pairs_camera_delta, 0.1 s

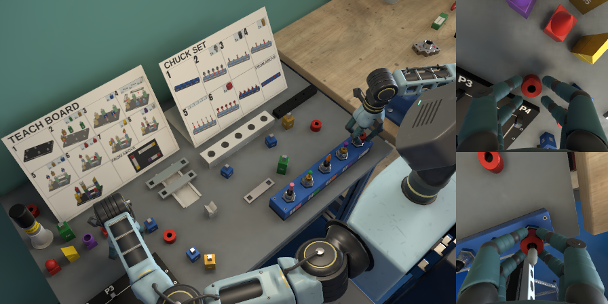R 408 -51 1296, 0 57 82, 94 -28 20, 11, tips 19 -13 130, 19 14 130, -19 15 130, -19 -14 130. L -265 260 1140, 0 57 82, 31 -78 54, 29, tips 19 23 131, 19 -22 131, -19 -23 131, -19 23 131. Base. Camera 1119, 0 -57 -82

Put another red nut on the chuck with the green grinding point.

R: position x=+1 y=+0 z=+1 rotation rx=+0.1 ry=+0.0 rz=+0.0 grip=-11 thumb thumb_x=-1 thumb_y=+6 thumb_z=-2 index index_x=+0 index_y=-10 index_z=-4 middle middle_x=+0 middle_y=-10 middle_z=-4 ring ring_x=+0 ring_y=+10 ring_z=-4 | L: position x=+1 y=+8 z=+12 rotation rx=+0.2 ry=+0.0 rz=+0.0 grip=-8 thumb thumb_x=+0 thumb_y=-4 thumb_z=+0 index index_x=+0 index_y=+5 index_z=+0 middle middle_x=+0 middle_y=+5 middle_z=+0 ring ring_x=+0 ring_y=-5 ring_z=+0 | base forward=+0 left=+0 turn_left=+0.0
